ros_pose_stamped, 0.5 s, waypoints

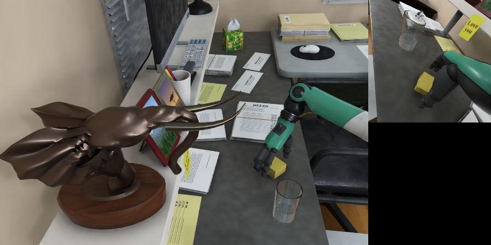R 218 340 49, 0 0 -100, -70 71 0, 109, tips 22 -6 153, 30 123 155, 6 123 154. Camera -570 486 844, 77 18 -61, 16 -98 -8
pose: {position: {x: 0.2178, y: 0.3402, z: 0.0492}, orientation: {x: -0.380, y: 0.925, z: 0.000, w: 0.000}}
gripper: {position: 0.1088}
thumb: {thumb_x: 0.0216, thumb_y: -0.0058, thumb_z: 0.1532}
index: {index_x: 0.0302, index_y: 0.1233, index_z: 0.1547}
middle: {middle_x: 0.0058, middle_y: 0.1234, middle_z: 0.1544}

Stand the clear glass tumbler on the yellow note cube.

pose: {position: {x: 0.1943, y: 0.3401, z: 0.1339}, orientation: {x: -0.348, y: 0.937, z: -0.001, w: 0.000}}
gripper: {position: 0.1172}
thumb: {thumb_x: 0.0216, thumb_y: -0.0110, thumb_z: 0.1533}
index: {index_x: 0.0302, index_y: 0.1267, index_z: 0.1547}
middle: {middle_x: 0.0058, middle_y: 0.1273, middle_z: 0.1543}
